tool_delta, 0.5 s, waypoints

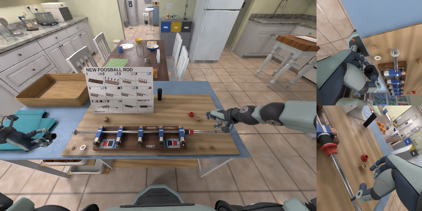R 288 477 316, 1 100 -1, -37 1 93, 24, tips 14 14 91, 14 65 92, 5 36 62, -8 34 55. L -486 455 225, 89 20 42, -2 -88 47, 14, tips 15 -21 91, 15 -56 92, 5 -38 54, -9 -36 48. Base. Camera 1412, 1 73 68, 100 -1 0

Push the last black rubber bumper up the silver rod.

R496500502500501500499t500500500m500500500r500500500 L499502504501500500496t500499499i501504499m500500500r500500499 B500498499
